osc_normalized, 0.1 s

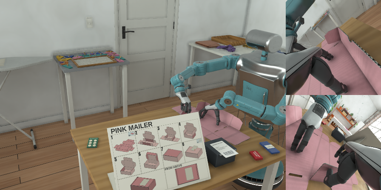R 709 -67 55, 5 16 -99, 29 94 17, 29, tips 17 16 107, 16 76 107, 6 43 74. L 582 14 15, 1 -2 -100, -23 97 -2, 96, tips 16 9 122, 21 -105 125, 4 -107 125. Base. Camera 1658 996 801, -47 -78 -41, -86 51 1

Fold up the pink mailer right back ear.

[-0.003, 0.048, -0.036, 0.000, 0.000, 0.000, 0.41, -0.007, -0.004, 0.003, 0.000, 0.000, 0.000, 0.000, 0.000, 0.000, 0.000, 0.000, 0.000, 0.000, 0.000, 0.000, -1.00, 0.000, 0.000, 0.000, 0.000, 0.000, 0.000, 0.000, 0.000, 0.000, 0.000, 0.000, 0.000]
